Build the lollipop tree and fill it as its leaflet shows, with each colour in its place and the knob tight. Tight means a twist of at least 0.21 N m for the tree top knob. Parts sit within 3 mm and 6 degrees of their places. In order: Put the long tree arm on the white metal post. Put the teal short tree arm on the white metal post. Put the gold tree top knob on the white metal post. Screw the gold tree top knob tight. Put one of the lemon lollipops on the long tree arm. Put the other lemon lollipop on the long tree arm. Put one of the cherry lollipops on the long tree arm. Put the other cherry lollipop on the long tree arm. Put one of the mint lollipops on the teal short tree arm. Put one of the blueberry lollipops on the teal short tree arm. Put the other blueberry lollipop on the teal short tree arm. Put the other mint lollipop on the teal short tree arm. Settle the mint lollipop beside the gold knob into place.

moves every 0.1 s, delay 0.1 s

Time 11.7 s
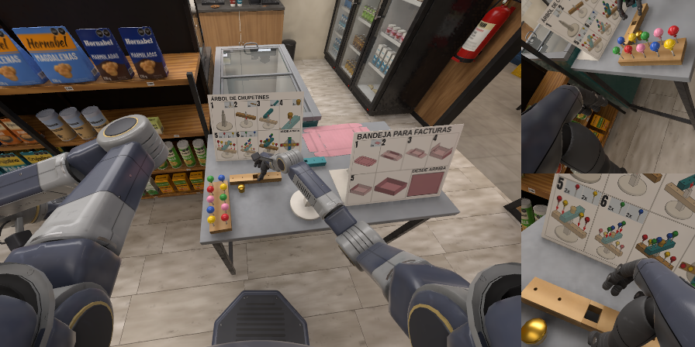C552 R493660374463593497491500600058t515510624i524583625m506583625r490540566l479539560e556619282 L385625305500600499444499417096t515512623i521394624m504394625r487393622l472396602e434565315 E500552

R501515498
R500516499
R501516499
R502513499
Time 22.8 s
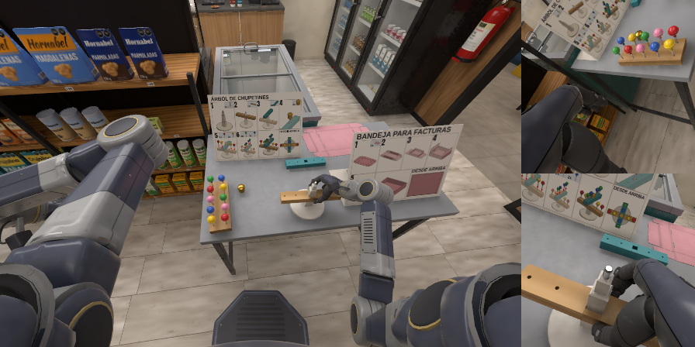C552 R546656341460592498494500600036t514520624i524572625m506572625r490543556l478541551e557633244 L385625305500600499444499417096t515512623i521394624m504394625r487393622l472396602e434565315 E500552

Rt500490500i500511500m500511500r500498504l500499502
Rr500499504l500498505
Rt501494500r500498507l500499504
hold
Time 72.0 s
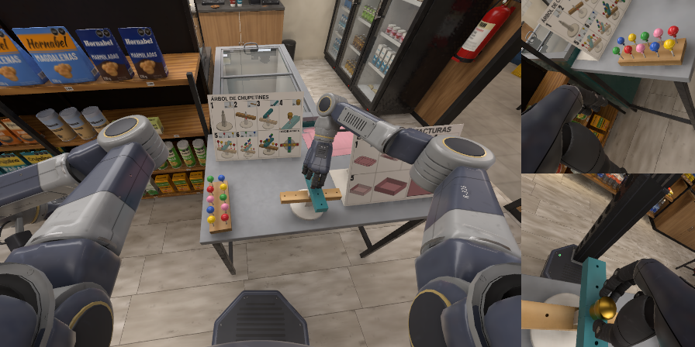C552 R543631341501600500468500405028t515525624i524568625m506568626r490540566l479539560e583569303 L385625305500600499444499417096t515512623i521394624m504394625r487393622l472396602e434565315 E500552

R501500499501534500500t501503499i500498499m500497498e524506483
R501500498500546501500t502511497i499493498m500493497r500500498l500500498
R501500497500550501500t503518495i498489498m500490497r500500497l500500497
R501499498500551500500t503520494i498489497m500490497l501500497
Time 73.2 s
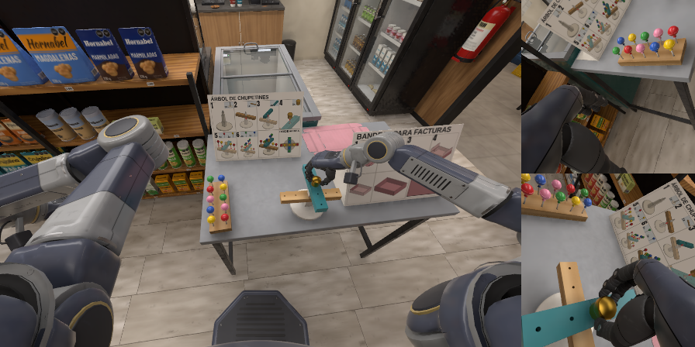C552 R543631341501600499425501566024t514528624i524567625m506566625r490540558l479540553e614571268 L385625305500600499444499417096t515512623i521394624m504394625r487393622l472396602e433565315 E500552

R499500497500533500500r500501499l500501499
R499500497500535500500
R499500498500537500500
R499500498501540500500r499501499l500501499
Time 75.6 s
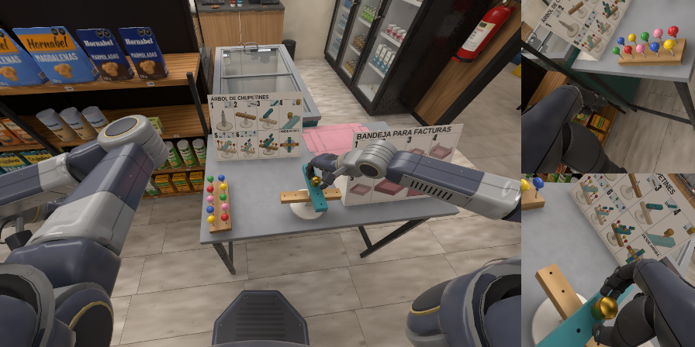C552 R543631340501600499447501585038t515520624i524573625m506573625r490540562l478540557e615562269 L385625305500600499444499417096t515512623i521394624m504394625r487393622l472396602e434565315 E500552

R501499501500468500500r500500502l500500502
R501500499500466501500r500500502l500500501e496518506
R500499499500464501500r500500502
R499499499501461501500
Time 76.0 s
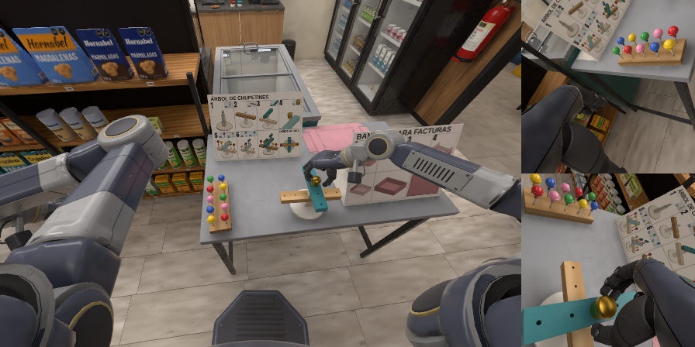C552 R543631341501600499413501549038t515520625i524573625m506573625r490540565l478539560e614564270 L385624305500600499444499417096t515512623i521394624m504394625r487393622l472396602e433565315 E500552

R499500499500455500500r500500501e482516527
R499500499500450500500
R499499500500448500500e469500542
R500500500500448500500
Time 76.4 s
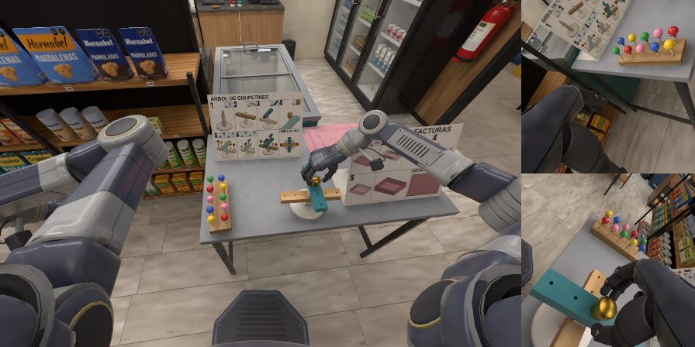C552 R543631341500600500402500482038t515520625i524573625m506573625r490540566l479539560e607572281 L385624305500600499444499417096t515512623i521394624m504394625r487393622l472396602e433565315 E500552

R500499500500448499500e461492540
R500499499501448499500
R500499499501448499500e460489531
R500499499500454499500
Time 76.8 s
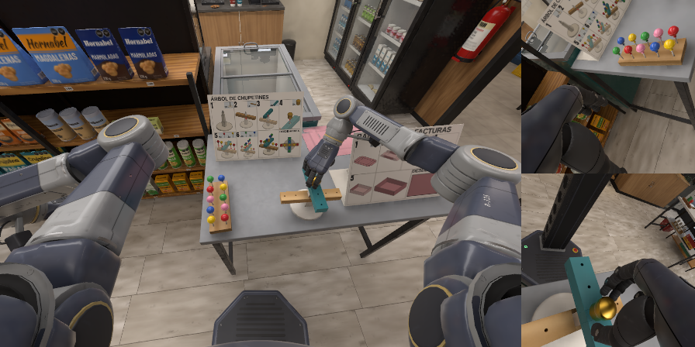C552 R543631341499600500443500418038t515520625i524573625m506573625r490540566l479539560e592570297 L385625305500600499444499417096t515512623i521394624m504394625r487393622l472396602e434565315 E500552

R500499500500474498500
hold
R502500499501499499500
hold
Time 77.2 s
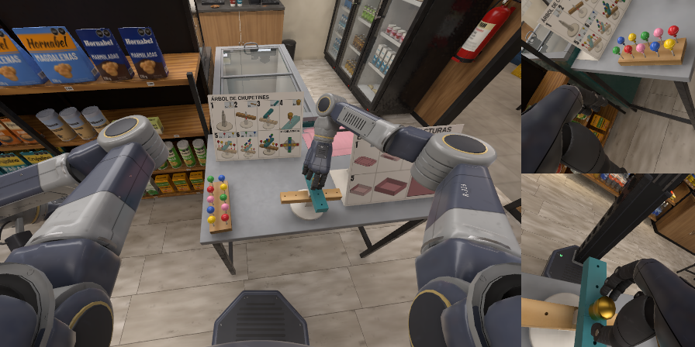C552 R543631341500600500472500404038t515520625i524573625m506573625r490540566l479539560e583567303 L385625305500600499444499417096t515512623i521394624m504394625r487393622l472396602e434565315 E500552

R501500499500500500500
hold
hold
R499499498500501500500t500506500i500496501m500495500
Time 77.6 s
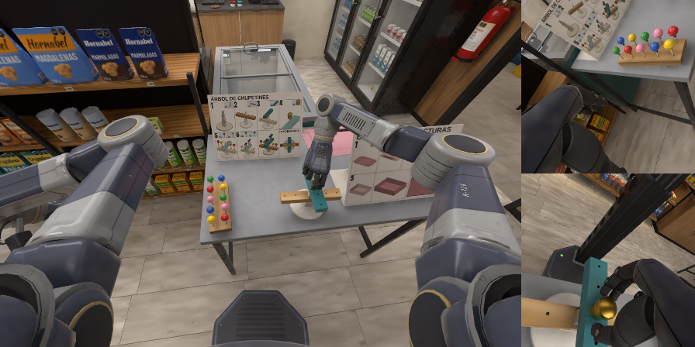C552 R543631341500600500472500404038t515520625i524573625m506573625r490540566l479539560e583567303 L385625305500600499444499417096t515512623i521394624m504394625r487393622l472396602e434565315 E500552

R499499498500503500500
R500499498500507500500t500506500i500495500m500495500
R500500499500512500500t500506500i500493500m500495500e506500496
R501500499501527500500t500501500i500493500m500495500
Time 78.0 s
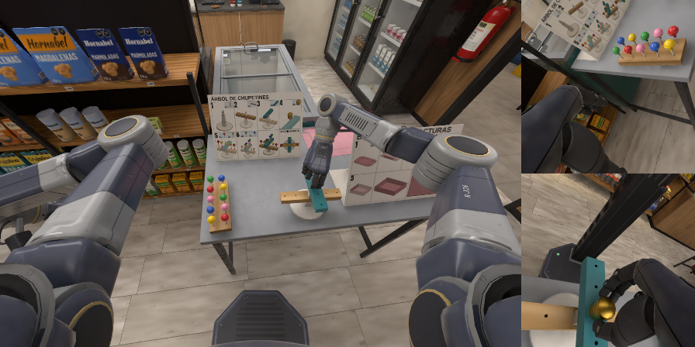C552 R542631341500600500465500406028t515525625i524568626m506568626r490540566l479539560e584568303 L385625305500600499444499417096t515512623i521394624m504394625r487393622l472396602e434565315 E500552

R501500499501542500500i499499499m500497499e530506479
R502500498500550500500t502510497i498494498m500496498r500500499l500500499
R502500499500551500500t503520494i498491497m500494497r500500497l500500497e536510466
R501500499500551501500t504525492i498488497m499491496l501500497e535506463
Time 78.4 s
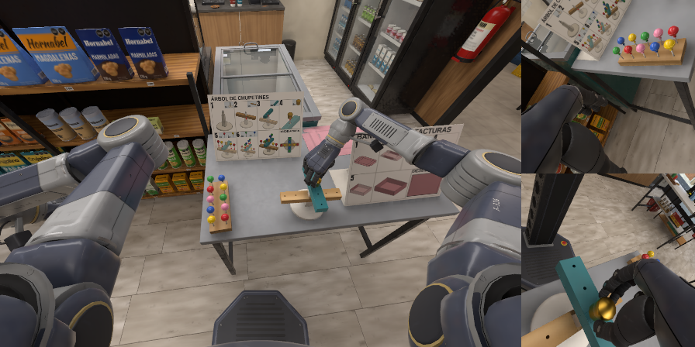C552 R542631341501600500417501445025t513526625i524567626m506566625r490540565l478539559e595570294 L385625305500600499444499417096t515512623i521394624m504394625r487393622l472396602e434565315 E500552

R501499498500551501500m499490496r500500497
R500499497501551500500r500500497l501501498e528498462
R500499497501550500500i498487496l501501498
R499498497501545501500r500500497l500500498e517480475
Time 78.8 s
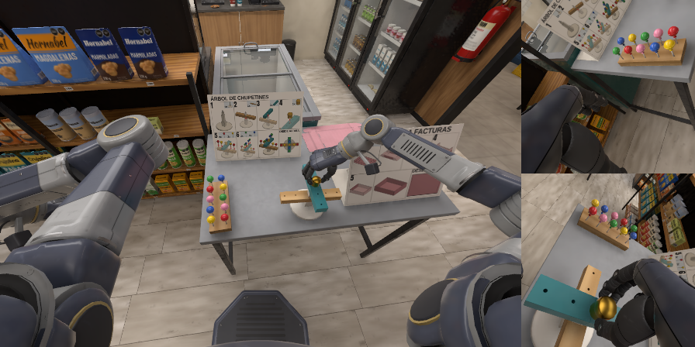C552 R542631341501600500402501517023t513528624i524566626m506566625r490540561l479540556e609571278 L385624305500600499444499417096t515512623i521394624m504394625r487393622l472396602e433565315 E500552

R499499498500539501500t505522493l500500498e511467486
R499499498500535500500r500501497l500500498
R499499498501531500500
R499499497501528500500l500501498e498481502
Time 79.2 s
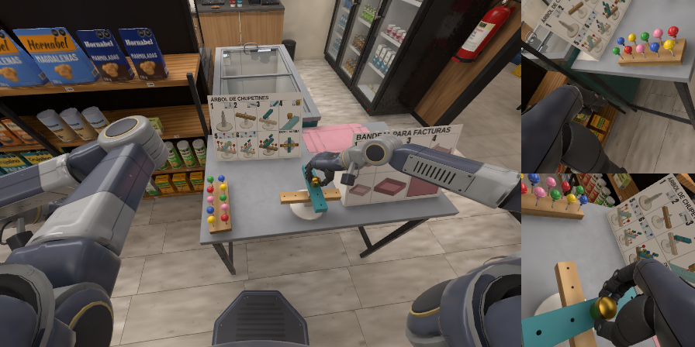C552 R542632341501600499427501568023t514528624i524566626m506566625r490540558l479540553e614559271 L385625305500600499444499417096t515512623i521394624m504394625r487393622l472396602e433565315 E500552

R499499497500527500500e498496503
R498499497500529500500r500501499
R498499498500533500500
R498499498501536500500
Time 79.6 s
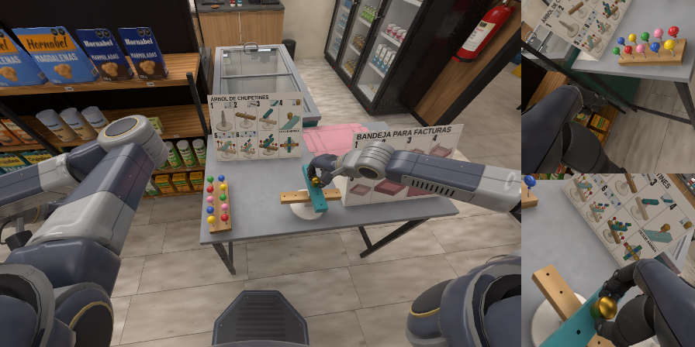C552 R542632340500600499469501595023t513528624i524566626m506566625r490542557l478541551e613558272 L385625305500600499444499417096t515512623i521394624m504394625r487393622l472396602e433565315 E500552

R498499498501540499500r499501499l500501499e487529521
R498499499500546499500e478524533
R498499499500550499500
R498499500501551499500e463521541
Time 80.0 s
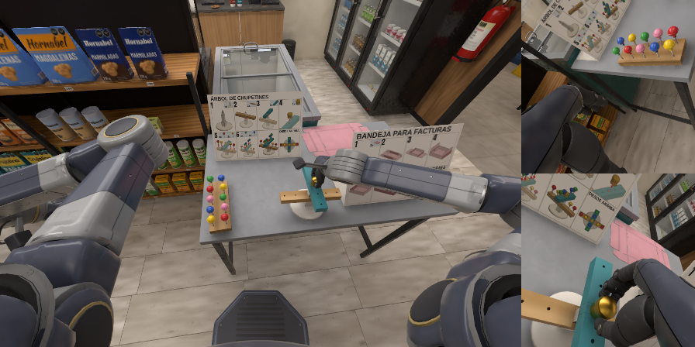C552 R542631341499600499525501597023t514528624i524566626m506566625r490542556l478542551e609566279 L385624305500600499444499417096t515512623i521394624m504394625r487393622l472396602e433565315 E500552

R498498500501538499500
R498498499500517499500
R499498499500504499500
hold
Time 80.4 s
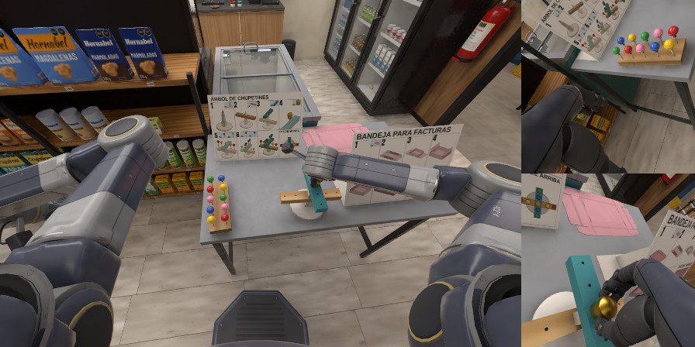C552 R542632340499600499564501577023t514528624i524566626m506566625r490542556l478542551e598573290 L385625305500600499444499417096t515512623i521394624m504394625r487393622l472396602e434565315 E500552

Rt505520494r500501500
R499498500500499500500t502510498i499494499m500495499
R499498500500497500500t499500500i500501500m500501500r500499500
R499498500501483500500t500499500i500502500m500502500r500499500
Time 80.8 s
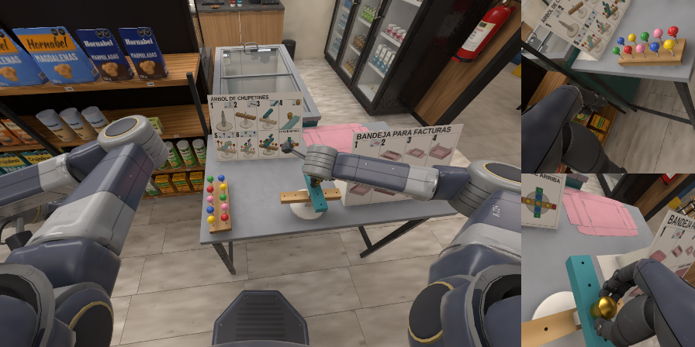C552 R542632340499600499563501578025t514527624i524567626m505567625r490543556l478542551e598573291 L385625305500600499444499417096t515512623i521394624m504394625r487393622l472396602e433565315 E500552

R499499499501463500500t500498500i500503500m500503500e526484475
R501499499500452500500t500497500i500503500m500503500
R502499498500449500500t500494500i500505500m500505500r500499502l500499502e530476462
R502499499501452500500t501495500m501504500r500499503l500499503
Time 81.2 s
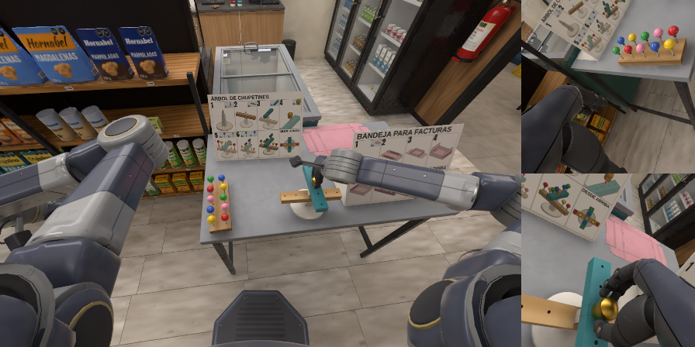C552 R542631341500600499513501599031t514524624i524571626m505571625r490542556l478542551e607567281 L385624305500600499444499417096t515512623i521394624m504394625r487393622l472396602e434565315 E500552

R501500499500460500500m501502500r500499507l501498506e512470481 Le501500500
R500500499500465501500r500499506l501499504e504464492
R500499500500468501500
R502498501501472501500r500500502l500500502
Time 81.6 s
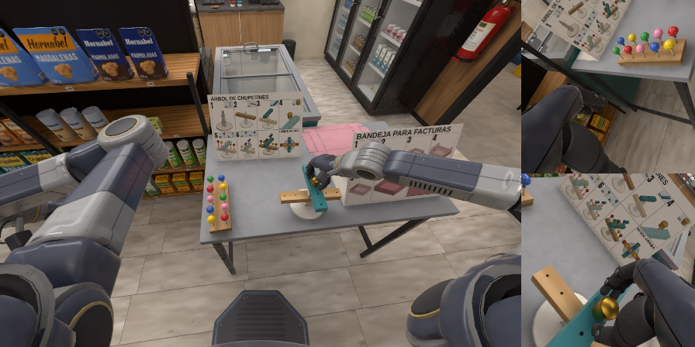C552 R542632340500600499455501589038t515520624i524574626m506574625r490540563l478540556e613554273 L385625305500600499444499417096t515512623i521394624m504394625r487393622l472396602e433565315 E500552

R502499500501474501500r500500502
R502499499500474500500r500500502l500500502e502516499
R500499499500471500500
R499499500500466500500r500500501
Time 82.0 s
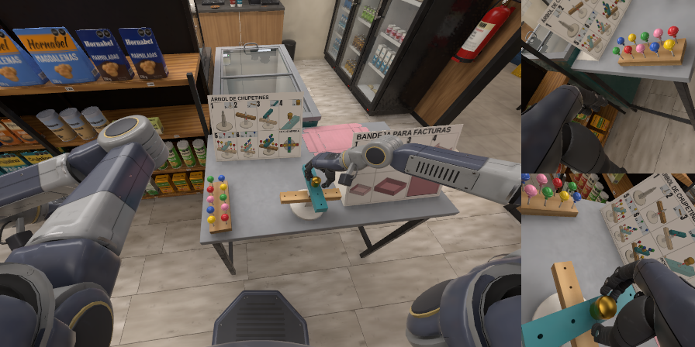C552 R543632341501600499424501565038t515520624i524574626m506574625r490540565l478540558e613553272 L385625305500600499444499417096t515512623i521394624m504394625r487393622l472396602e433565315 E500552

R500500499500462500500l501499501
R499499499500456500500e486523522
R499499499500451500500
R499499500500449500500e471509539
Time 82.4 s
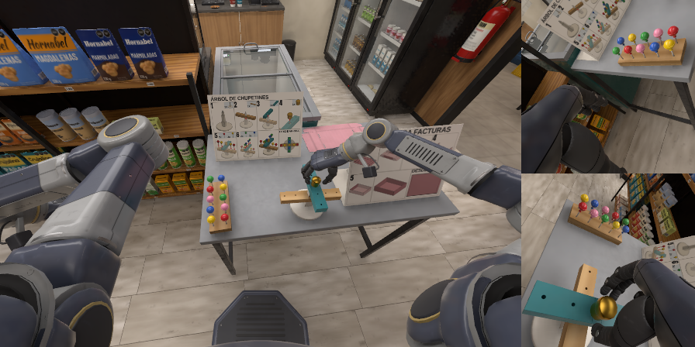C552 R542631341500600500400500509038t515520624i524574626m506574625r490540566l479539559e610566276 L385624305500600499444499417096t515512623i521394624m504394625r487393622l472396602e433564315 E500552

R500500499500448500500e466501541
R500500499500448500500
R500500500501448499500e458494540
R499500500501448499500
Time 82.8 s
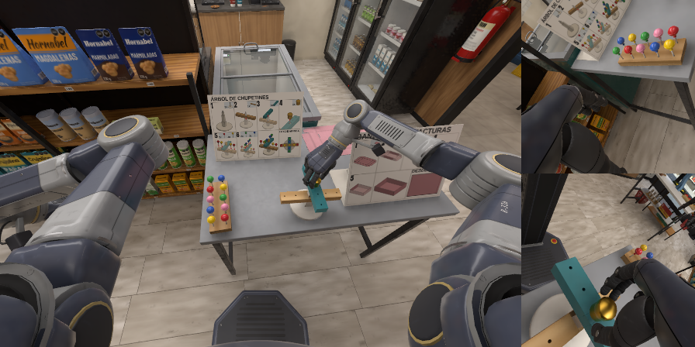C552 R542632340499600500422499437038t515520624i524574626m506574625r490540566l479539559e598569292 L385625305500600499444499417096t515512623i521394624m504394625r487393622l472396602e433565315 E500552

R500499499501449498500i500499500e459491530
R500499499500465498500
R501499500500486499500
hold
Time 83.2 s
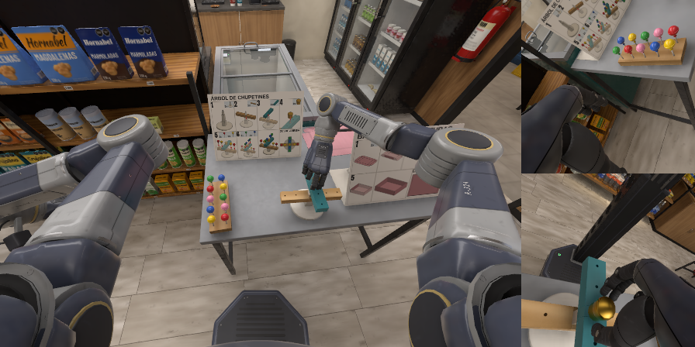C552 R542631341500600500472499404038t515520624i524573626m506574625r490540566l479539559e584565303 L385624305500600499444499417096t515512623i521394624m504394625r487393622l472396602e434564315 E500552

hold
hold
hold
R500499499
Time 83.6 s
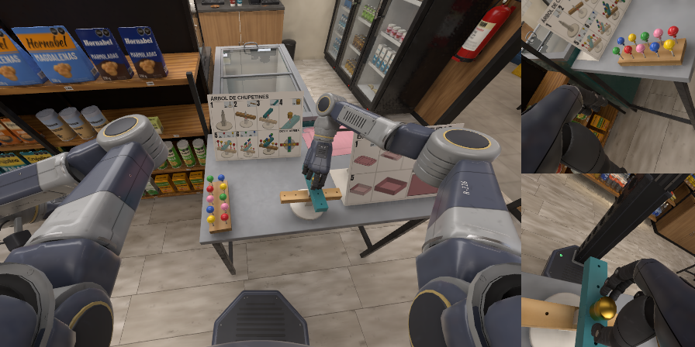C552 R542631341500600500472500404038t515520624i524573626m506574625r490540566l479539559e583565304 L385624305500600499444499417096t515512623i521394624m504394625r487393622l472396602e433564315 E500552

Re499506499
Re498511500
Rt500504500i500494500m500495500e499512498
R501500499500501500500t500505500
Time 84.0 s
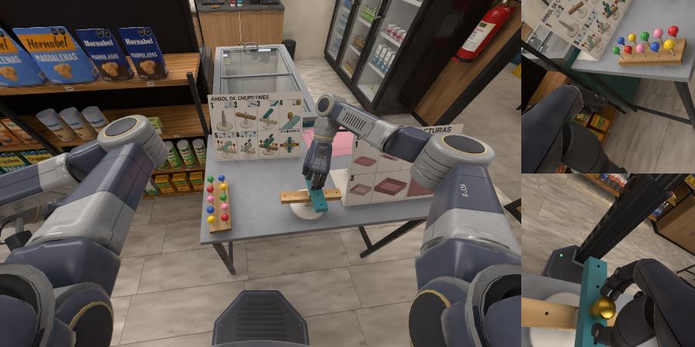C552 R542631341500600500472500404036t515521624i524572626m506572626r490540566l479539559e583569303 L385625305500600499444499417096t515512623i521394624m504394625r487393622l472396602e434565315 E500552

R500499499500503499500t500505500i500493500m500495500
R500500499501506499500t500504500i500498500m500495500e503498498
R500500499501512500500t500504500m500494500
R501499499500527500500t500501500i499496499m500499499
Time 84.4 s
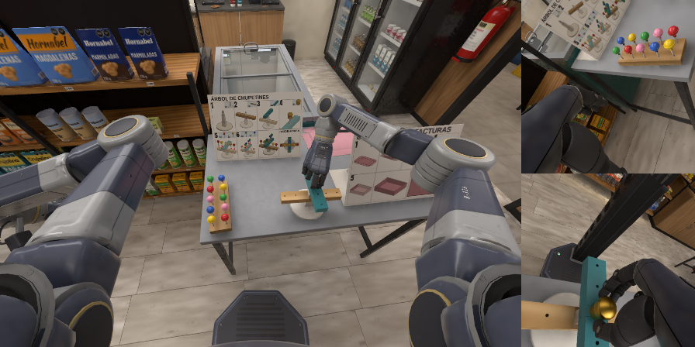C552 R543631341501600500465501406027t514525624i524568626m506568626r490540566l479539559e584569303 L385625305500600499444499417096t515512623i521394624m504394625r487393622l472396602e434565315 E500552

R501500499500542500500t501508498i499492498m500496498r500500499l500500499e529508478
R501500498500549501500t502516495i498488497m499492496r500500497l500500497
R501499498500551501500t503521493i498487496m499490496
R501499498501551500500r500500497l501501497
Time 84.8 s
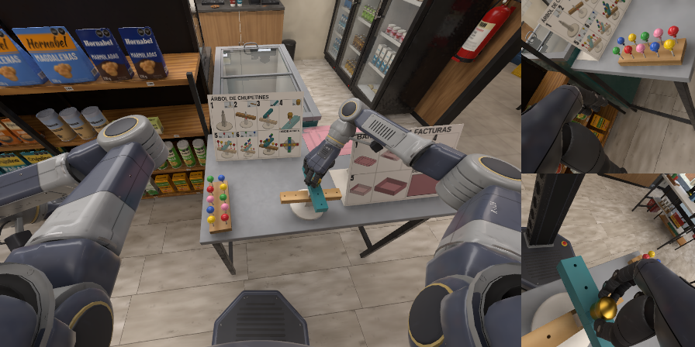C552 R543632341501600500417500444024t514527624i524566626m506566625r490540564l479539557e595572294 L385625305500600499444499417096t515512623i521394624m504394625r487393622l472396602e433565315 E500552

R501498498501551500500t504520494i498487496m500490496r500500497l501501498e532507459
R500498498501551501500r500500497l501501498
R500498498500550501500r500500497l500500498e523498464
R500498498500546501500
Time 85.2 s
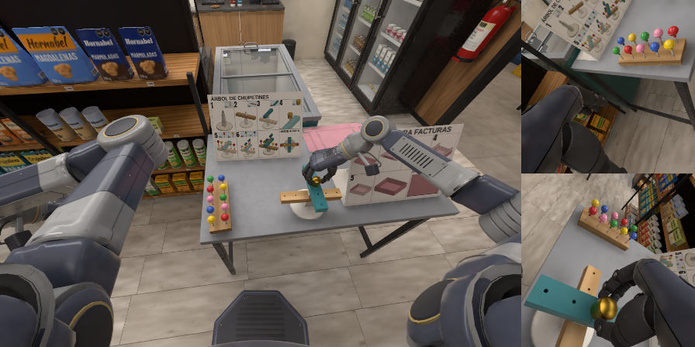C552 R543632341501600500402501518023t514527624i524565625m506566625r490540561l479540555e608576276 L385625305500600499444499417096t515512623i521394624m504394625r487393622l472396602e433565315 E500552

R500498498501542500500r500501497l500500498
R500498498501538500500e509479489
R500498498500534500500e505471499
R500498498500532499500r500501498l500501499
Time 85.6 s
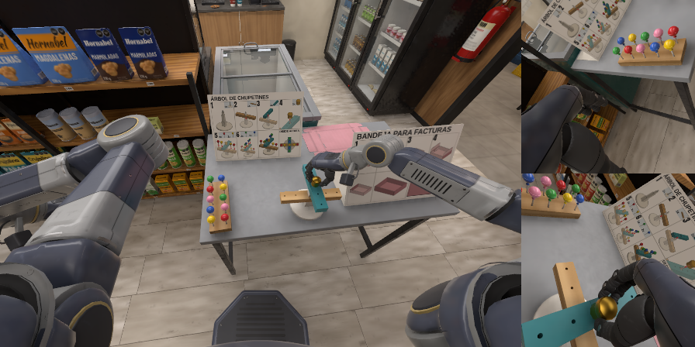C552 R542632340500600499430500571023t514527624i524565625m506566625r490541558l479540552e614571267 L385624305500600499444499417096t515512623i521394624m504394625r487393622l472396602e433565315 E500552

R499498497500533499500
R499498497501535499500
R499498498501538499500r499502499l500501499
R499498498501542500500
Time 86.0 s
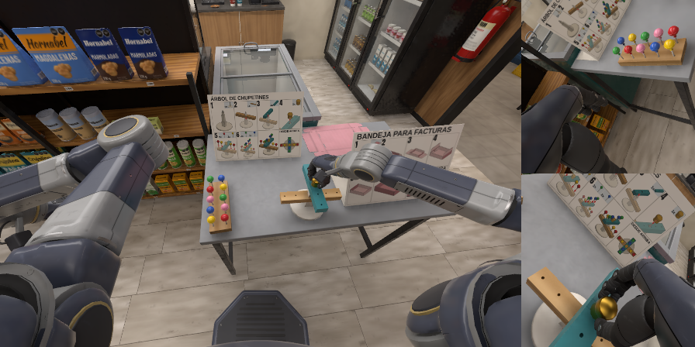C552 R542632340500600499474501596023t514528624i524565625m506566625r490541556l478541551e614568268 L385625305500600499444499417096t515512623i521394624m504394625r487393622l472396602e433565314 E500552

R499498498501547499500e476524532
R499498499500550499500
R499498499500551499500e462519542
R499498499500538498500
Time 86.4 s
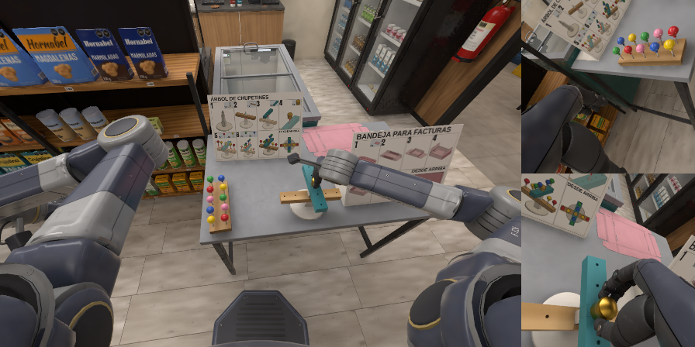C552 R542632341498600500552501586023t514527624i524565626m506566625r490543556l478542551e601581284 L385625305500600499444499417096t515512623i521394624m504394625r487393622l472396602e433565315 E500552

R499498499500517498500
R500498498500504499500
Rt505520494
Ri498488497m500491497
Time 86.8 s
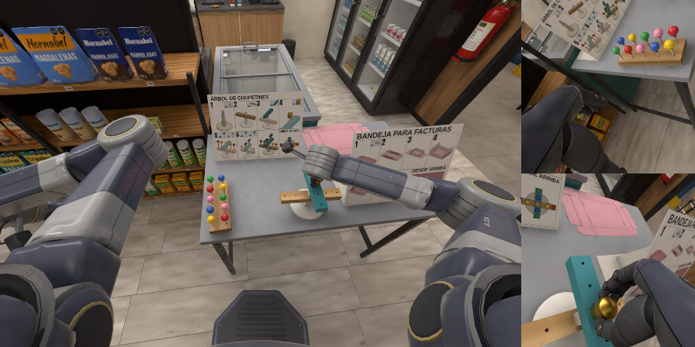C552 R542632340499600500564501577023t514527624i524565626m506566625r490543556l478542551e597582288 L385624305500600499444499417096t515512623i521394624m504394625r487393622l472396602e433565315 E500552

R499497499500499499500t502509498i499494499m500495499
R499497499500497499500t499500500i499500500m500501500
R500498499500483500500t499498500i500501500m500501500
R500498499500463500500t499497499i500502499m500503499e528485474
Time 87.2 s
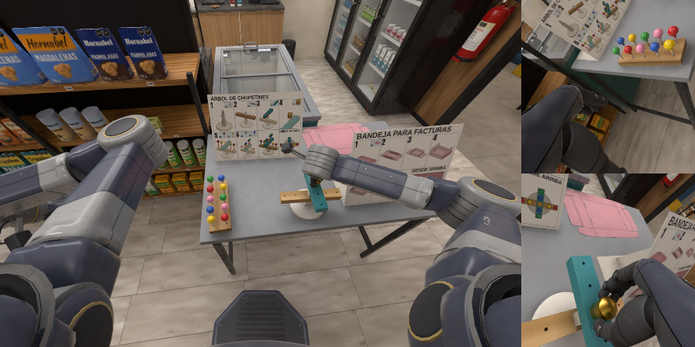C552 R542631341500600500560500580026t514526624i524567626m506568626r490543556l478542551e597582288 L385624305500600499444499417096t515512623i521394624m504394625r487393622l472396602e433565315 E500552

R501499498500452500500t500497499i500503499m500503499e535478464
R502500497500449500500t500495500i500507500m500505500r500498502l500499502
R502500498500452501500t501497501i500505500r500499504l500499503e524476468
R501500499500457501500t501498501m500502500r501497505l501498506e516466481
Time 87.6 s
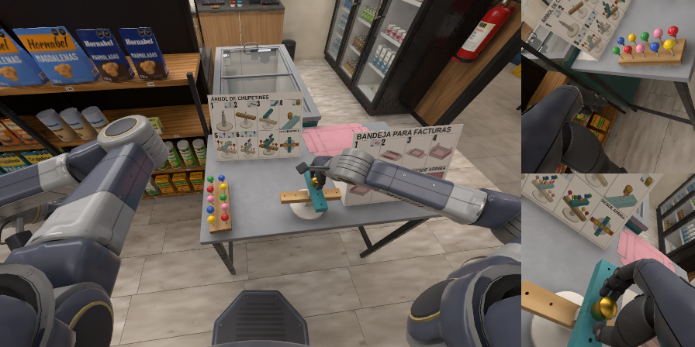C552 R542632340501600499494501600035t514522624i524572626m506572625r490542557l478541552e610574275 L385625305500600499444499417096t515512623i521394624m504394625r487393622l472396602e433565315 E500552

R501500499500462501500r500499506l501499504
R501500500500466501500i499500500r500500504l500500503
R501499500500468501500r500501503l500500502
R501499500501469501500r500500502
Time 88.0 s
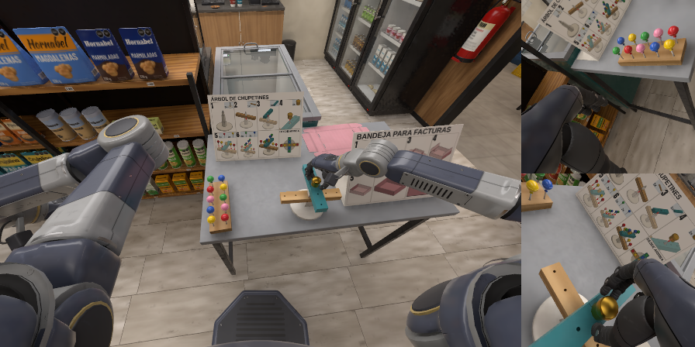C552 R543632340501600499442501581038t515520624i524573625m506573625r490541563l478540557e615562269 L385625305500600499444499417096t515512623i521394624m504394625r487393622l472396602e434565315 E500552

R501499500501469501500r500500502e498512503
R500500499500466500500l500500501
R499499500500463500500r500500501e490522515
R499500499500458500500
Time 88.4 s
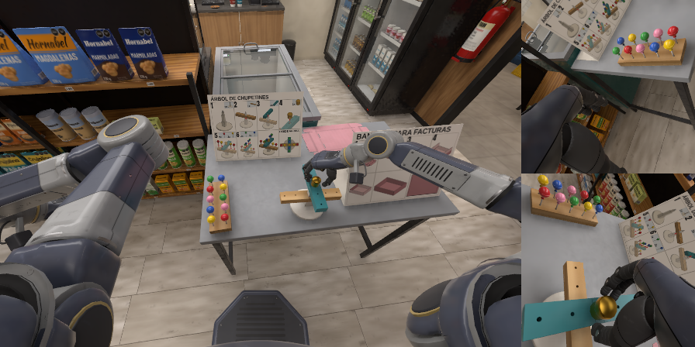C552 R542632341501600500410501544038t515520624i523573625m506573625r490541565l478540558e614566270 L385625305500600499444499417096t515512623i521394624m504394625r487393622l472396602e433565315 E500552

R499500499500453500500l501499501e479511532
R499500499500449500500
R500499500500448500500e467498543
R500500500500448500500
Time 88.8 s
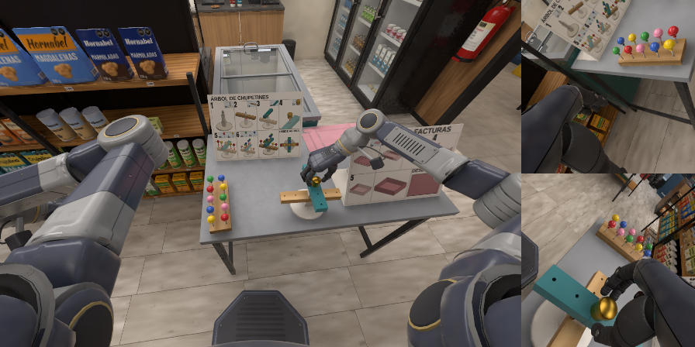C552 R542632341500600500403500474038t515520624i523573625m506573625r490540566l479539560e605572282 L385624305500600499444499417096t515512623i521394624m504394625r487393622l472396602e433565315 E500552

R500499500500448499500e459492540
R499499499500448499500
R499499499501448499500e460489529
R500500499501461499500
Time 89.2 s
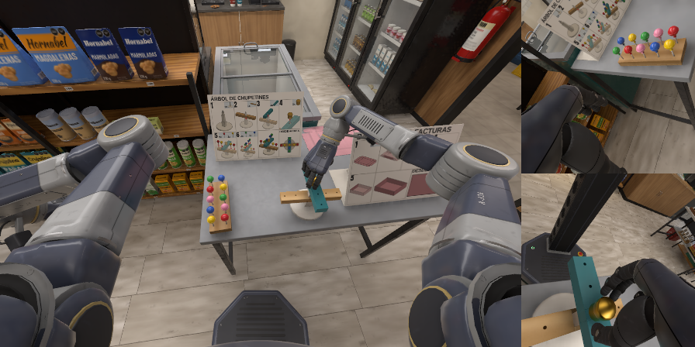C552 R542632340499600500449499414038t515520624i523573625m506573625r490540566l479539560e590569299 L385625305500600499444499417096t515512623i521394624m504394625r487393622l472396602e434565315 E500552

R501499500500482498500
hold
hold
hold
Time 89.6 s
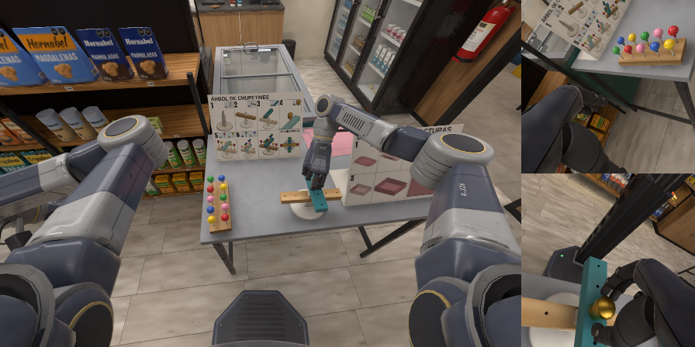C552 R542632341500600500473500404038t515520624i523573625m506573625r490540566l479539560e583567304 L385625305500600499444499417096t515512623i521394624m504394625r487393622l472396602e434565315 E500552

Rt500501500i500499500
R501500499501502500500t500505500i500495500m500496500
R501500498501504500500
R501500498500506500500t500505500i500495500m500496500
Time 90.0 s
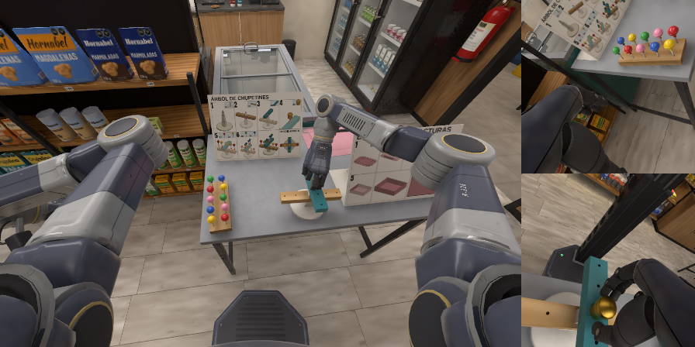C552 R543632341501600500471500404032t515523624i523570625m506571625r490540566l479539560e583567303 L385625305500600499444499417096t515512623i521394624m504394625r487393622l472396602e434565315 E500552

R501499498500511500500t500504500i500495500m500496500
R501499499500527500500t500504500i500499500m500496501e517504489
R501500499500543500500t500499500m500496501
R501500498500550501500t501505499i500496499m500499499e536509471
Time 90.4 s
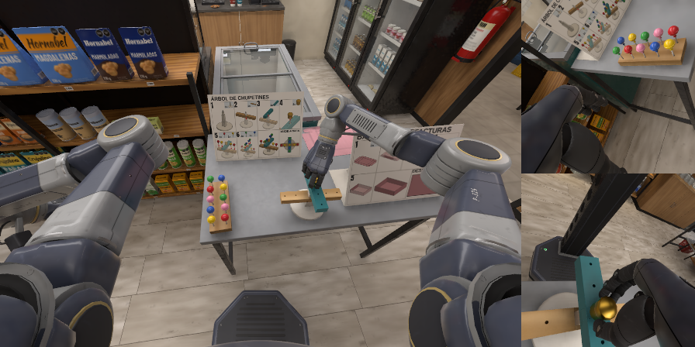C552 R543632341501600500444501417027t514526625i524568626m506568626r490540566l479539560e588568300 L385625305500600499444499417096t515512623i521394624m504394625r487393622l472396602e434565315 E500552

R501499498501551501500t502513496i499491498m500496497r500500498l500500498
R501499498501551500500t503521494i499489497m500492496r500500497e535505463
R501498499500551500500t503521493i498489497m500491496l501500497
R500497499500551501500i498489497m500490497r500500497e528497462
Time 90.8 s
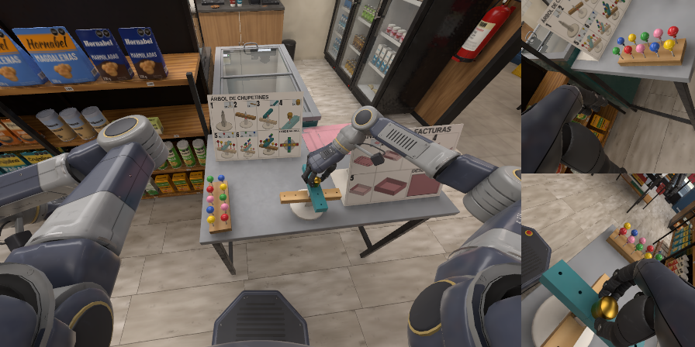C552 R543632340501600499401501489023t514529624i524566625m506567625r490540563l479539557e606572282 L385625305500600499444499417096t515512623i521394624m504394625r487393622l472396602e433565315 E500552

R500497499501550501500m499490496r500500497l501501497
R500497499501544500500t503519494e517478476
R500497499501538500500r500500497l500500498e510466488
R500498500501535500500l500500498
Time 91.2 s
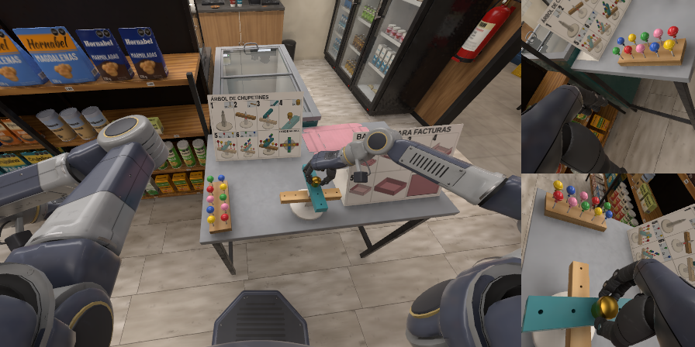C552 R543632340500600499415501553022t514529624i524566625m506567625r490540560l479540554e614563271 L385624305500600499444499417096t515512623i521394624m504394625r487393622l472396602e433565315 E500552

R500498499501532500500r500501497l500500498
R500498499500529500500e497478504
R500498499500528500500l500501498e498494504
R500498498500529500500r499501499l500501499
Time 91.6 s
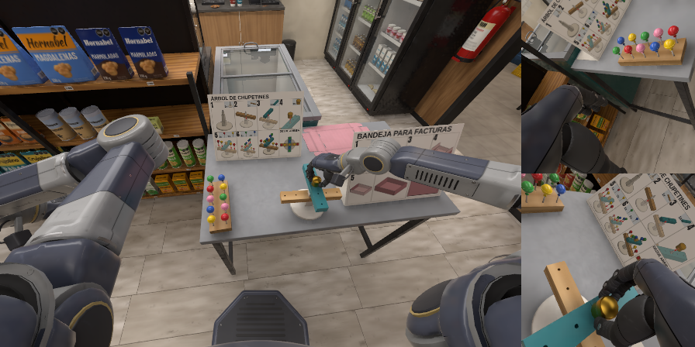C552 R543632340500600499447501585022t515529624i524566625m505566625r490541557l479540552e614554271 L385624305500600499444499417096t515512623i521394624m504394625r487393622l472396602e434565315 E500552

R500498498500533500500
R500498499500536500500
R500498499500541500500r500501499l500501499e486528521
R500497499500547499500
